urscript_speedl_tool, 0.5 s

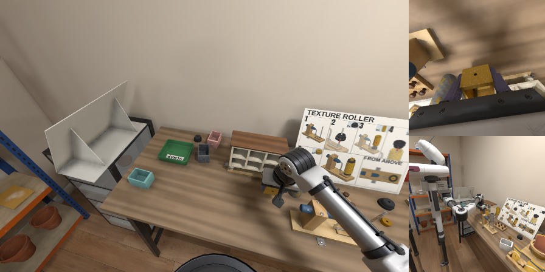R 252 539 325, 7 97 24, -97 0 25, 56. Base. Camera 616, 0 65 76, 100 0 0

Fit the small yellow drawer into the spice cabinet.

speedl(in_tool([-0.023, 0.002, 0.010, 0.00, 0.00, 0.00]), a=5)
rq_move(148)
set_base([0.000, 0.000, 0.000])
